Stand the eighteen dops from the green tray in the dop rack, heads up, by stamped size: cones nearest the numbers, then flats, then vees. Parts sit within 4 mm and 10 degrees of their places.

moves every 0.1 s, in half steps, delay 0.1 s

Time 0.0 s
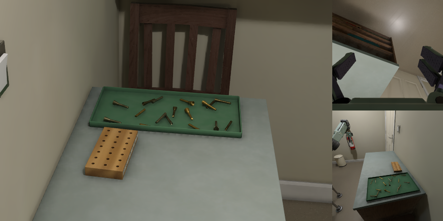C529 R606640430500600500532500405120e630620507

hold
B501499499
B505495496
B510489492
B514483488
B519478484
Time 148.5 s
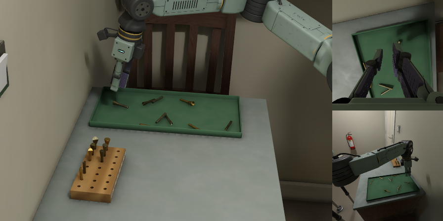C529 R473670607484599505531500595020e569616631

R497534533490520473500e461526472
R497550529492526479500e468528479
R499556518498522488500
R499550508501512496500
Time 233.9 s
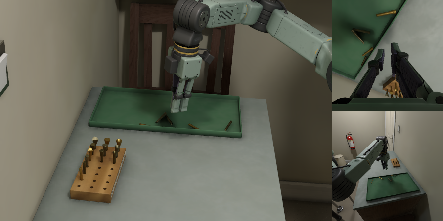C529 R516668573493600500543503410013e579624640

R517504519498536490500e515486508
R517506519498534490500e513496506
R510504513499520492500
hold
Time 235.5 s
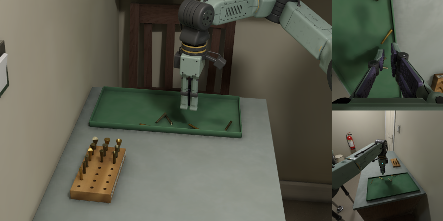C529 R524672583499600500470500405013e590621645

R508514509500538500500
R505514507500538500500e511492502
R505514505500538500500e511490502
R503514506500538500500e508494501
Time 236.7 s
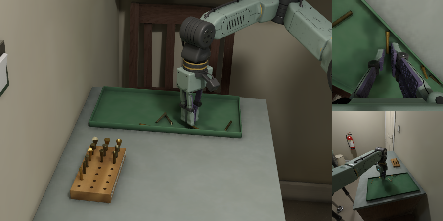C529 R526684586500600500423500437013e593622647

hold
R500512500
R500522500
R502522500
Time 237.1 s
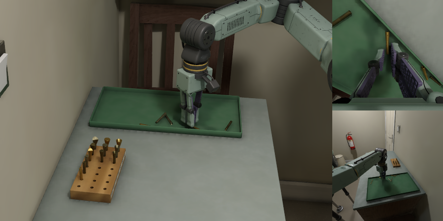C529 R526686586500600500423500437013e593623647

R502514502
hold
R500502500
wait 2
R500502500500500500493
R500502498500500500493
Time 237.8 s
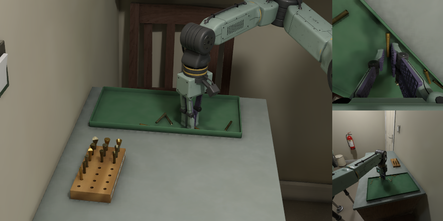C529 R526688586499600500423500437013e593624647

R500502498500500500493
R500502500500500500491
hold
hold
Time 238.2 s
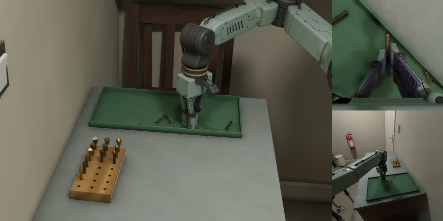C529 R526688585500600500423500437006e593624647

hold
hold
hold
hold
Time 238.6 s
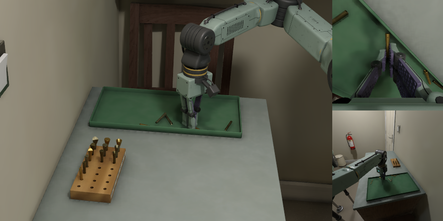C529 R526688586500600500423500437005e593624647

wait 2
R500500500
R500498500
R501494504
R502494510
R502496522
R503500530
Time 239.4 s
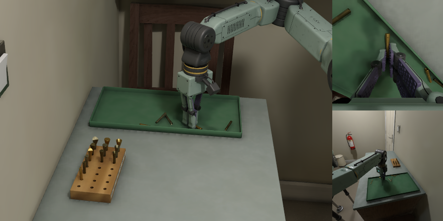C529 R527687588499600500423500437005e594624648

R502504522
R500506510
R499504504
R501502504
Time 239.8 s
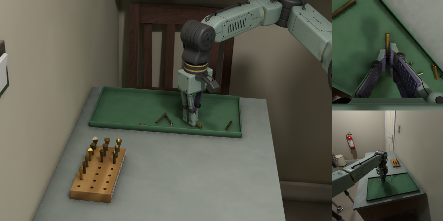C529 R527688591500600500423500437005e597625649

R500502502
hold
hold
R500500500500500500514
R500500500500500500510
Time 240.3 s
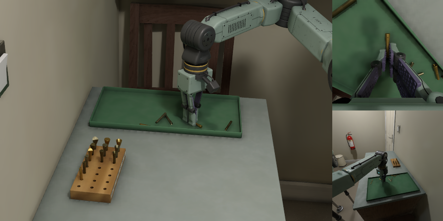C529 R527688591500600500423500437006e597625649

hold
hold
hold
hold
R503502495e500492498
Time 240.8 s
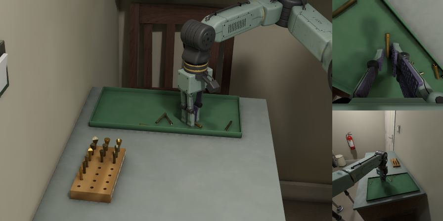C529 R527688591500600500423500437016e597625649

R508500487
R517500479502500502500
R518500477
R517500479502500502500
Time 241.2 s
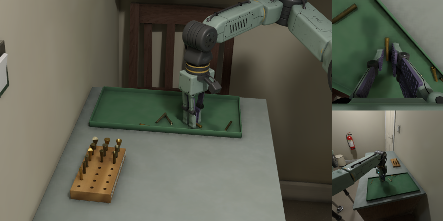C529 R529688588499600501423500437016e597623648

R512500486
R505500493
hold
R500502500
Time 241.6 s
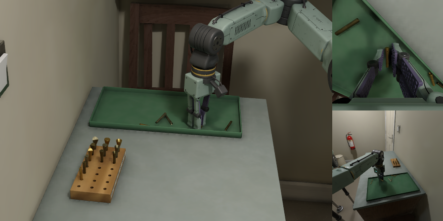C529 R531688586498600502423500437016e596623648

hold
hold
R500502502500500500484
R501502504
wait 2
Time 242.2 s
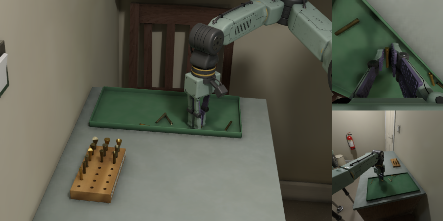C529 R531688586498600501423500437009e597623648

R500500500
hold
hold
R500472500
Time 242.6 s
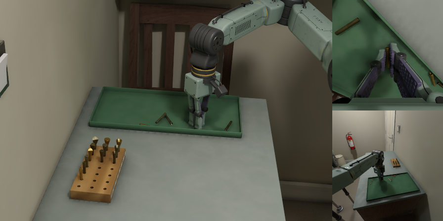C529 R531688586498600502423500437007e597623648

R500448498500498500500
R500450500500486500500
R498470500502472500500e500486498
R498480500502464500500e498492498
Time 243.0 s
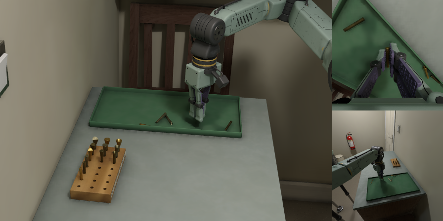C529 R531680586498600502427500431007e597620648

R498482498500462498500e498498498
R498482498500462498500
R497482496502464500500
R495484493502464500500
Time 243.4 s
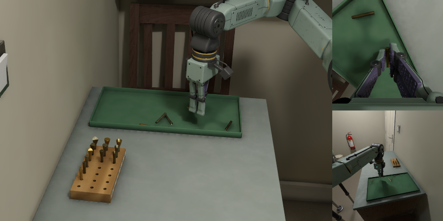C529 R531675586498600502449500414007e596620647

R492488491500462500500
R490488489500462498500
R492490489502464500500
R492490489502464500500e485496494
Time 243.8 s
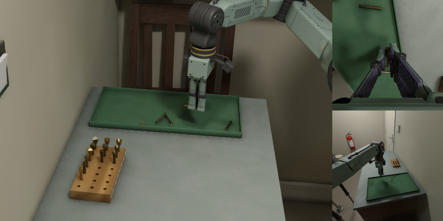C529 R529673584498600502475501403007e593621646

R490490487500464500500e483498493
R486490486500464500500e478500491
R483492485500462500500e476504490
R483490483502462500500
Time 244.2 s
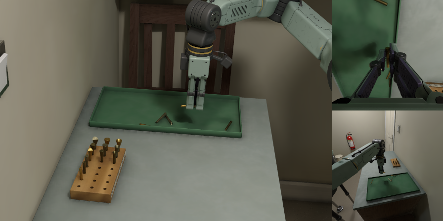C529 R526671581498600502502502400007e589621645

R485490482502466500500
R492494489500480500500
hold
hold
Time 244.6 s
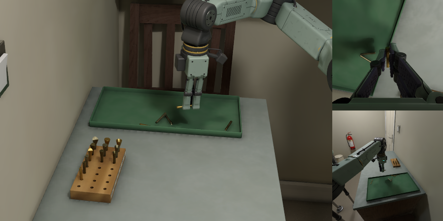C529 R524669578498600502522502403007e585621643

R492498491500484502500
R487494482501470506500
R482494479499464508500
R479496481500464510500e489506496
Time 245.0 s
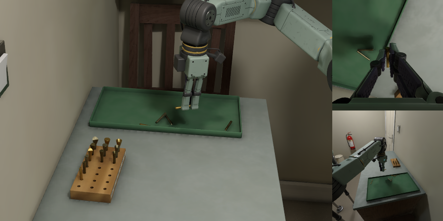C529 R522668576495600502536503407007e583623642

R477498482500464512500e489504494
R478498479502464512500
R482500477502466512500
R480500477504466512500
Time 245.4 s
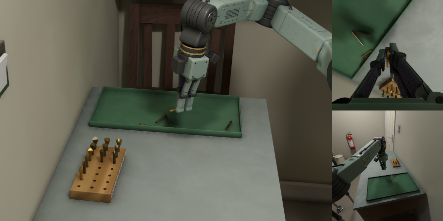C529 R517668572487599500559508420007e580624641

R478502475504464513500
R477502473504464513500
R478500475504466513500
R478498475506466513500e489498492
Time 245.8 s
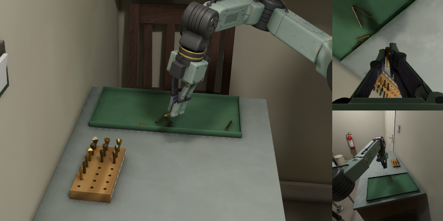C529 R513668566478598498577516438007e577626639

R476498476507466515500e488496490
R478498477507468515500
R476498476509468515500
R476498476510468514500
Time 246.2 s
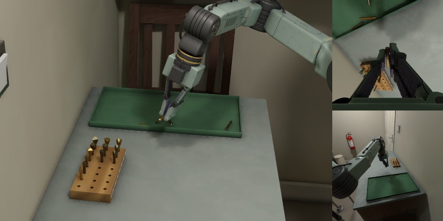C529 R508668561469595497587528460007e574626638

R476498476511468516500
R476500476511468516500
R475500474513468516500
R477500473513470516500e488492490
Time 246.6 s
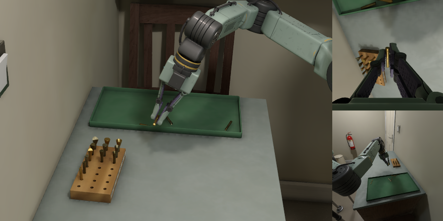C529 R502667556459591496590540485007e571626635

R480500475515472516500e490490491
R480500477515470516500e490492489
R478500477517470515500
R478500477517472517500
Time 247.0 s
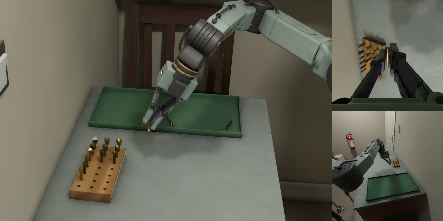C529 R497668550450586496586551510007e569624633

R478500475517472517500
R478500477519472517500
R478500477521474517500
R480500475523476516500
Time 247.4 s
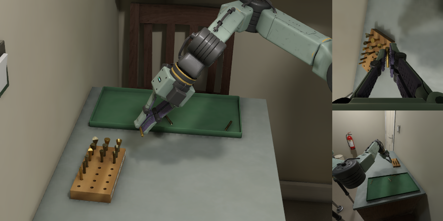C529 R492668546440580496574558534007e566623630

R480498477523476516500
R480496479523476516500
R479498481525476514500
R478498479525478514500e486474478
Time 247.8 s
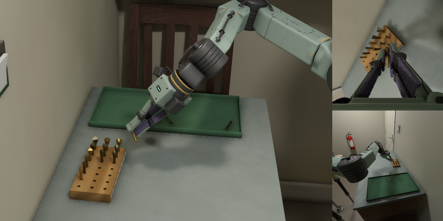C529 R488667541431573498559557557007e562619626

R480498479525478514500
R481498481527478514500
R483498483529480514500
R483496483529482514500
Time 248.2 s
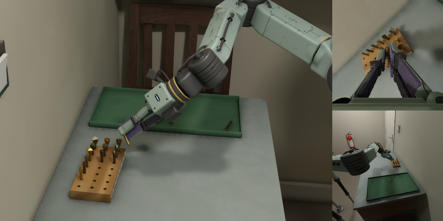C529 R483667536425566500543549576007e559614620

R485496484529482514500
R487498484531482513500e484494476
R487500484531482513500e480510479
R485502482531484513500e480506475
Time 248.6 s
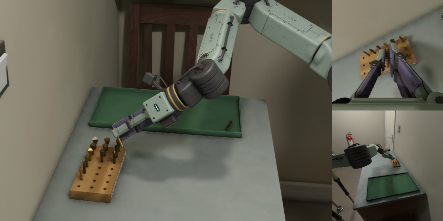C529 R480666533418557503527534590007e555612615

R483500483531488513500
R483498481529490516500
R478498477524498522500
R475498474519504529500
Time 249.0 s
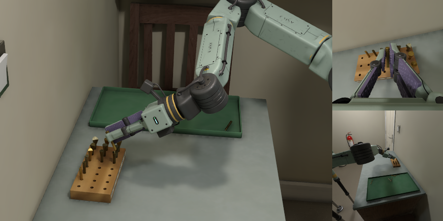C529 R476666529412547507516516597007e550611607

R478502475515508532500
R485508482515508532500
R492518491515510532500
R497530494515510532500
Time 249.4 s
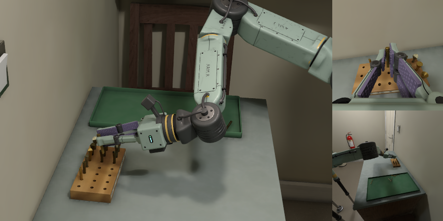C529 R472667524404524517519507598007e543616594

R500532498512506522500
R500530500508502511500
R500524502503502504500
R500520502
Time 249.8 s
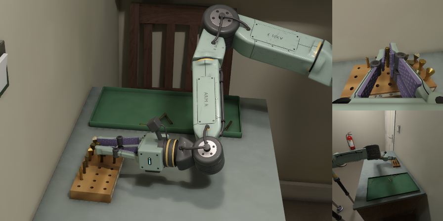C529 R472674524403509522522503597007e539622587

R500514500500500500500
R500508500
hold
hold
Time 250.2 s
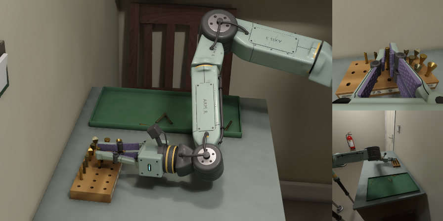C529 R472676524403508522523503597007e539624587

hold
R500504498
R500506498
hold
hold
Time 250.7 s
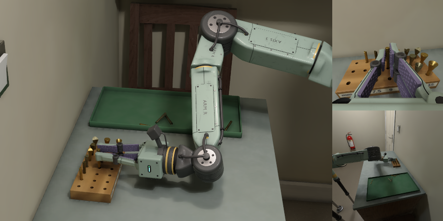C529 R472677524403508522523503597007e539624587

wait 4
R502500500498500500500
hold
hold
hold
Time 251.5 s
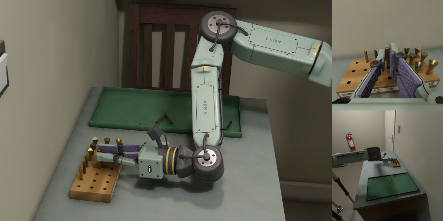C529 R472677524403509522523504597007e539624587

R500506498
R500510500
R500508500e499498494
hold
hold
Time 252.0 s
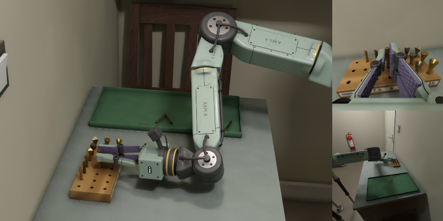C529 R472677524403507522523504597007e539624586

hold
R500502500502500498500
R500496500504500497500
hold
hold
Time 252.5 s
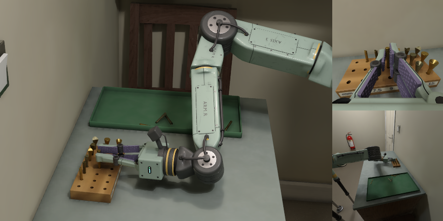C529 R472677524403508522523502597007e539623586

hold
hold
R500506500
R500510500
hold
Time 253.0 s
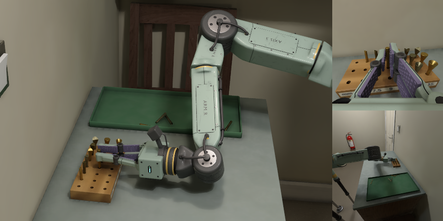C529 R472678524403508522523502597007e539624586

hold
R500500500
hold
R500502500
R500506500
R498510502
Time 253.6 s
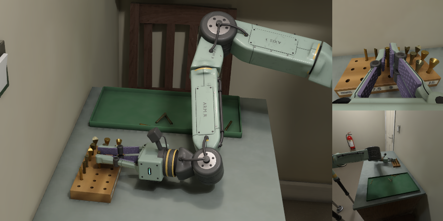C529 R472679524403508522523502597007e538625586

R498508502
hold
hold
R500500500500500500515
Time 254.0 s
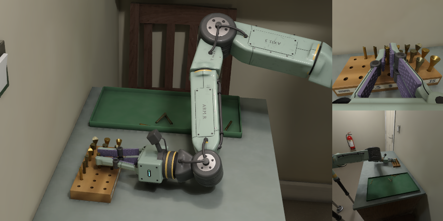C529 R472680524403508522523502597007e538625586

R500500500500500500505
R500500498
hold
hold
